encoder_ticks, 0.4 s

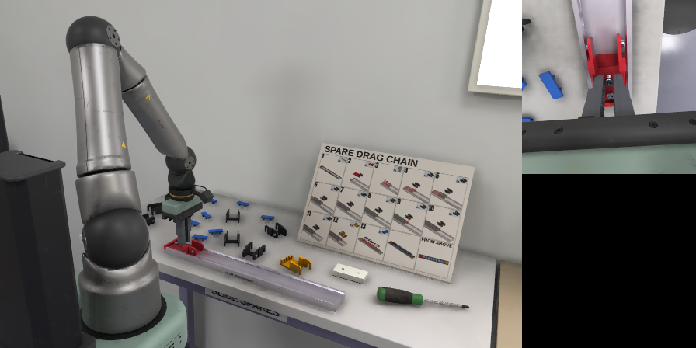R joints -58 27 -44 134 36 32 77, 380 119 45, 0 0 -100, -100 3 0, 10. Torso joints 530. Base. Camera -469 -567 603, 83 45 -32, 48 -88 2
1388,2351,1549,3568,2460,2408,2925,10,530,0,0,2048

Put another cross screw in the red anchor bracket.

1387,2354,1552,3567,2464,2407,2925,7,530,0,0,2048
